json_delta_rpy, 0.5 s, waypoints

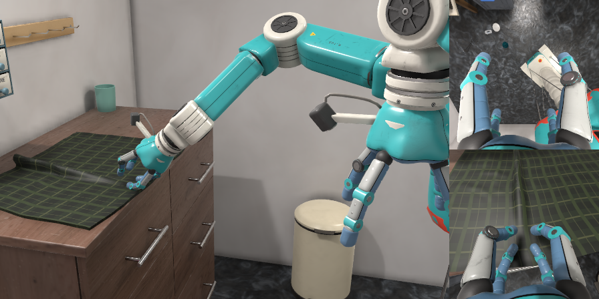R 486 -686 827, 43 -61 -67, -85 -2 -52, 34, tips 0 -23 123, 23 0 123, 0 24 123, -24 0 123. L 418 -27 1006, 0 0 -100, 0 -100 0, 126, tips 0 73 123, 73 0 123, 0 -73 123, -73 0 123. Camera 807 260 1249, -48 -80 -35, -86 51 0

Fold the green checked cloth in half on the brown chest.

{"right": {"position": {"x": -1.6, "y": 6.1, "z": 23.0}, "rotation": {"roll": 0.1, "pitch": 0.1, "yaw": 0.0}, "grip": 0.31, "thumb": {"thumb_x": 0.0, "thumb_y": -2.6, "thumb_z": 0.0}, "index": {"index_x": 2.6, "index_y": 0.0, "index_z": 0.0}, "middle": {"middle_x": 0.0, "middle_y": 2.9, "middle_z": 0.0}, "ring": {"ring_x": -2.8, "ring_y": 0.0, "ring_z": 0.4}}, "left": {"position": {"x": -0.1, "y": 0.0, "z": 0.0}, "rotation": {"roll": 0.0, "pitch": -0.1, "yaw": 0.0}}}
